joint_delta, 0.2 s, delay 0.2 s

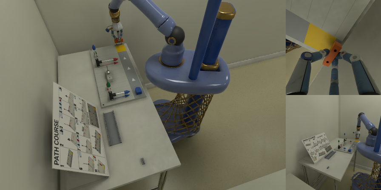R joints 21 50 -27 87 27 53 10, 464 -320 61, -2 5 -100, 37 -93 -5, 11, tips 0 -20 146, 6 8 143, -5 8 142. Torso joints 563. Base. Camera 171 920 868, 5 -64 -77, -100 -7 -1

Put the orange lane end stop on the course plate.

R513510507486508508496489t500522489i484486487m515486488 B500500500
